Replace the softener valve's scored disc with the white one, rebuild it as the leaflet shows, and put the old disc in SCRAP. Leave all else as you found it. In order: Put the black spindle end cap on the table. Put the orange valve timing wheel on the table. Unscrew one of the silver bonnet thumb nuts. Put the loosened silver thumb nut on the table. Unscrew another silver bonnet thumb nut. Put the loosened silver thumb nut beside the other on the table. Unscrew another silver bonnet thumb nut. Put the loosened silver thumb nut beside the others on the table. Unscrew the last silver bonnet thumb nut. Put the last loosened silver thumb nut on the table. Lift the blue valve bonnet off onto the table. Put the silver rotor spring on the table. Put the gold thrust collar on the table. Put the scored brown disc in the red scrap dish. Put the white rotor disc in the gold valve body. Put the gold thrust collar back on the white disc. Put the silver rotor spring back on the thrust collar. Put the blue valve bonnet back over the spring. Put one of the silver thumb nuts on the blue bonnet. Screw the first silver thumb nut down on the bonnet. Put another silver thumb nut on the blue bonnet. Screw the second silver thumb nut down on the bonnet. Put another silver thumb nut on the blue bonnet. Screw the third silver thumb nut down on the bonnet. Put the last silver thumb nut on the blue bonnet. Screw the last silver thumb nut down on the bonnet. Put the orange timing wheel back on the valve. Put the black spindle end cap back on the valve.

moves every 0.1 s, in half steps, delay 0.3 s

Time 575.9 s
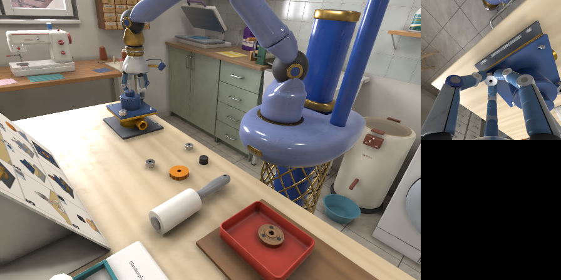C529 R438581477500600500455500411018t500483646i516506646m486511646e508482458

R500500500500500500500i479498490m513479488
hold
hold
R501500503500500500500
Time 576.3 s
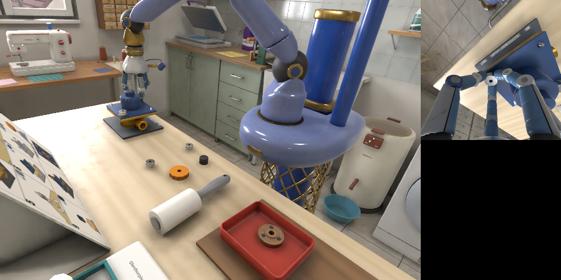C529 R438581477500600500452500412018t500483646i515507646m486511646e508482458

Ri480497490m513479488
Rt500511495i486496493m513486491
Rt500504499i495499498m504494498
Rt500499500i501500500m499500500
R500500500t500499500m499500500
